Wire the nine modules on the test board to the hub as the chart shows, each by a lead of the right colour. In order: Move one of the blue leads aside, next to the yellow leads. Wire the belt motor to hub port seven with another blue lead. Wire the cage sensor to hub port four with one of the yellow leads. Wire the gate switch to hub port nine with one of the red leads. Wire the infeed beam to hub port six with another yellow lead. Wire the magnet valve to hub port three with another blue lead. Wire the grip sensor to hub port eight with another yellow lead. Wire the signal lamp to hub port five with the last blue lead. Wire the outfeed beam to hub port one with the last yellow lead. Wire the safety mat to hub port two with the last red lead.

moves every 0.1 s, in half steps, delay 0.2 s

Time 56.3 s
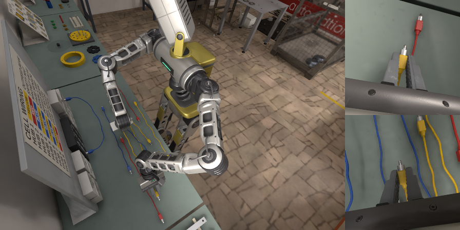C554 R439715387471585544585501553013e430639423 L498715292527585455414499449013e543632302

R467414501506470499500e494416511 L446412535500530500500
R461426504506468499500 L440424540500532500500
R459442506508464499500 L435438541498536500500
R454466509508464499500 L433460541498538500500
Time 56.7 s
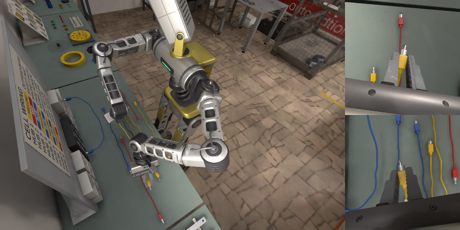C554 R433695386464583541572497569013e427623426 L488695298517585450406500467013e542623302

R456486510508464499500 L435478541500536500500
R456498512506462499500 L437490541500536500500
R456502510506462499500 L437496543500538500500
R458504510506464499500 L437498545500538500500
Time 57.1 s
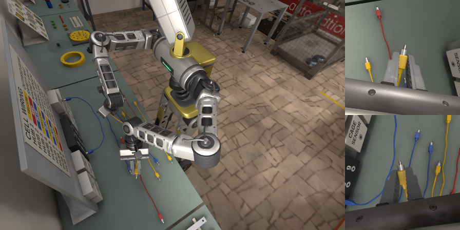C554 R424687388454582535551492586013e424616432 L474685307503584447400500493013e533619304

R460506508506464499500 L437498545502538500500
R461506506507462497500 L437496545502538502500
R461504506507462497500e482502538 L436496547500538502500e459490518
R461504506506462499500 L434496549500536500500
